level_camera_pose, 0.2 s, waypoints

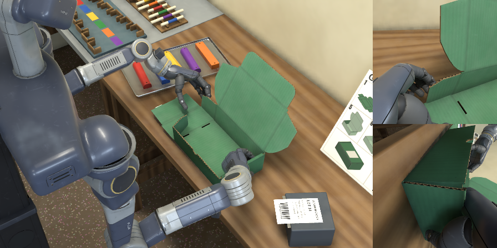R 136 1234 1044, 58 68 45, -57 -5 82, 3, tips 15 37 123, 18 55 123, 5 55 124, -12 55 121, -28 55 109. L -7 1198 1303, 30 69 -66, -91 0 -41, 60, tips 15 -9 124, 21 -84 125, 4 -84 125, -12 -85 122, -27 -87 109. Base. Camera 1259, -2 70 71, 100 3 0
R534808511558568545443495582003t500500500i500500500m500500500r500500500l500500500 L498800576530569434409500459060t500500500i500500500m500500500r500500500l500500500 B500500500

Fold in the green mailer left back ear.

R534811511559567545442496582001t505537480i502485493m500490495r500496499l500499500 L496800574526568432407500464061i500501500m500501500r500501500l500501500
